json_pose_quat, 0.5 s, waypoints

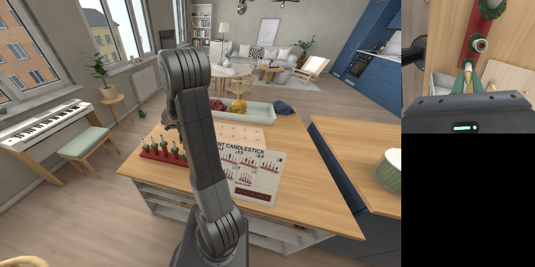R 445 261 169, 0 1 -100, 93 37 0, 18. Base. Head 15 40. Camera -86 24 755, 74 19 -65, 25 -97 0
{"arm": {"position": [0.445, 0.261, 0.169], "rotation": [0.002, -0.559, -0.829, -0.002], "gripper": 0.018}, "base": [0.000, 0.000, 0.000], "head": [0.256, 0.700]}

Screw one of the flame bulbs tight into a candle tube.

{"arm": {"position": [0.445, 0.260, 0.169], "rotation": [-0.001, -0.879, -0.477, -0.002], "gripper": 0.034}, "head": [0.253, 0.700]}
